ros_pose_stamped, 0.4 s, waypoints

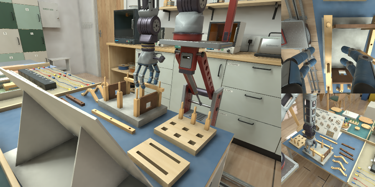R 522 0 124, -1 0 -100, 100 -1 -1, 69, tips 19 -43 146, 18 43 146, -18 42 146, -18 -42 147. Base. Camera 1093 470 356, -70 -62 -36, -67 74 3
pose: {position: {x: 0.5222, y: -0.0002, z: 0.1242}, orientation: {x: -0.711, y: -0.703, z: 0.001, w: 0.003}}
gripper: {position: 0.0694}
thumb: {thumb_x: 0.0186, thumb_y: -0.0427, thumb_z: 0.1463}
index: {index_x: 0.0184, index_y: 0.0427, index_z: 0.1462}
middle: {middle_x: -0.0184, middle_y: 0.0424, middle_z: 0.1463}
ring: {ring_x: -0.0184, ring_y: -0.0424, ring_z: 0.1465}
base: {forward: 0.0000, left: 0.0000, turn_left: 0.000}

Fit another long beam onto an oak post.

pose: {position: {x: 0.5374, y: 0.0008, z: 0.1824}, orientation: {x: -0.711, y: -0.703, z: 0.001, w: 0.003}}
gripper: {position: 0.0696}
thumb: {thumb_x: 0.0186, thumb_y: -0.0429, thumb_z: 0.1462}
index: {index_x: 0.0184, index_y: 0.0425, index_z: 0.1462}
middle: {middle_x: -0.0184, middle_y: 0.0428, middle_z: 0.1463}
ring: {ring_x: -0.0184, ring_y: -0.0428, ring_z: 0.1465}
